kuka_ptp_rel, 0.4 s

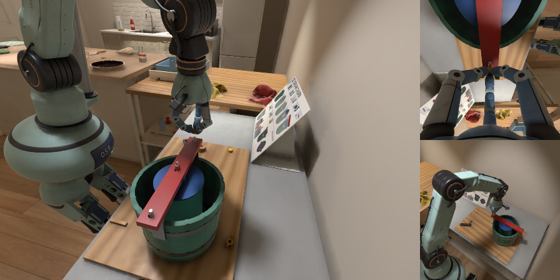R joints 24 17 99 12 59 -168, 440 -157 1042, 1 13 -99, -75 66 8, 8, tips 0 -12 144, 10 6 144, -11 5 145. Torso joints 280. Base. Camera 496 -586 1295, -3 83 -56, 100 6 4

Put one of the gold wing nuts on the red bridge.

GRIP(17.1)
SET_thumb({thumb_x 0.0, thumb_y -8.9, thumb_z 1.9})
SET_index({index_x 8.6, index_y 3.8, index_z 2.5})
SET_middle({middle_x -12.4, middle_y 7.3, middle_z 4.2})
